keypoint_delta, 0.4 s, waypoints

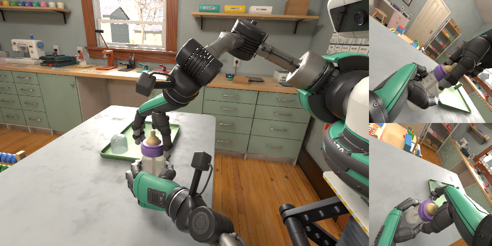R -63 232 405, 0 100 0, -76 0 65, 76, tips 15 1 124, 24 92 126, 6 93 125, -10 41 62, -21 39 58. L -64 291 410, -8 18 98, 100 2 8, 47, tips 15 -14 124, 21 -75 125, 4 -76 125, -13 -77 122, -27 -87 110. Base. Camera 1174, 2 39 92, 100 -5 0

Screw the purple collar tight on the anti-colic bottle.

R499501500529499574475500424t500500500i500500500m500500500r500500503l500500501 L500503500485500499514501502t499466491i500520495m500515495r500506499l500499500 B500500500
